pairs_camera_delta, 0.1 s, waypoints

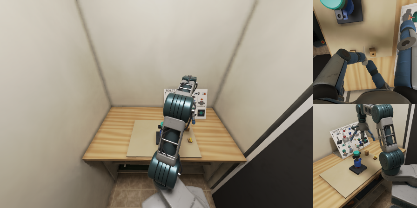R 193 78 769, 0 79 61, 79 -38 49, 8, tips 0 -11 156, 104 0 153, 0 15 157, -98 0 156. Base. Camera 756, 0 -80 -60

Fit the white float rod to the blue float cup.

position x=-46 y=-10 z=-39 rotation rx=+0.2 ry=-24.6 rz=-19.0 grip=-8 thumb thumb_x=+0 thumb_y=+13 thumb_z=-7 index index_x=-2 index_y=+0 index_z=+0 middle middle_x=+0 middle_y=-21 middle_z=-12 ring ring_x=+0 ring_y=+0 ring_z=+0 | base forward=+1 left=+0 turn_left=+0.0
